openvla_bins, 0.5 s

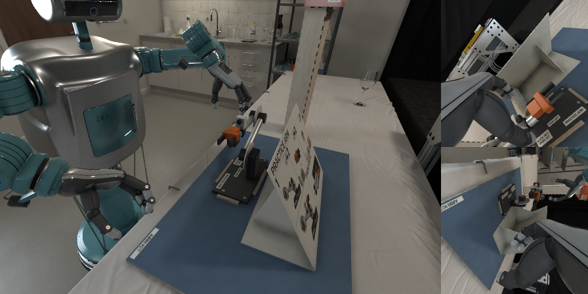R -171 139 426, 58 81 6, 54 -44 72, 55, tips 16 12 124, 21 82 125, 5 81 125. L 26 -125 706, 3 80 60, -90 -24 36, 77, tips 15 -1 125, 21 -93 125, 4 -93 126. Base. Camera 558, 1 -85 -53

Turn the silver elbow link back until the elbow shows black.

128 128 128 128 128 128 147 128 128 128 128 128 128 128 128 128 97 107 133 128 128 127 243 128 132 128 128 122 128 128 123 128 128 128 128
